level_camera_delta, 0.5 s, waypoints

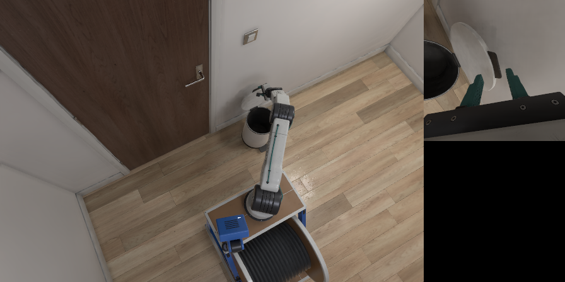R 359 1759 1060, -29 77 58, -34 -64 69, 44. Camera 2413, 0 93 36, 100 -1 0

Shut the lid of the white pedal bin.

R480556542500500502500
